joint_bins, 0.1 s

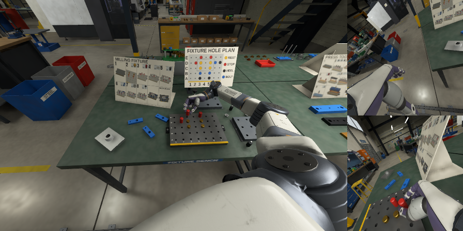R joints 49 58 -55 59 140 -84 -29, 518 -344 929, -50 71 -50, 82 57 0, 7, tips 15 31 124, 16 61 125, 7 45 64, -10 42 56, -22 42 51. L joints -9 75 46 119 80 -94 18, 412 464 1136, 0 0 -100, -100 0 0, 96, tips 15 12 123, 21 -106 124, 4 -106 125, -13 -107 122, -28 -104 102. Torso joints 704. Base. Head -28 47. Camera 121 -38 1416, 61 -32 -73, -47 -88 0

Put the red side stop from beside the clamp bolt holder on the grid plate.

128 128 128 127 128 128 128 0 128 128 128 128 128 128 128 128 128 128 128 128 128 128 128 128 128 128 128 128 128 128 255 128 128 128 128 128 128 128 128 128 128 128 128 128 128 128 128 128 128 128 128 128
